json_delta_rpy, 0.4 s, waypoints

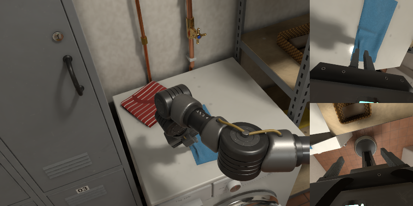R 385 14 371, 0 0 -100, 0 -100 0, 110. L 447 635 66, 18 -36 -92, -4 -93 36, 14. Camera -150 863 918, 69 -14 -71, -32 -94 -13

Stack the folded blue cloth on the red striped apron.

{"right": {"position": {"x": 0.9, "y": -0.7, "z": -0.4}, "rotation": {"roll": 0.1, "pitch": 0.0, "yaw": 0.0}}, "left": {"position": {"x": 112.8, "y": -10.8, "z": 42.1}, "rotation": {"roll": 14.5, "pitch": -14.4, "yaw": 0.0}, "grip": 0.26}}
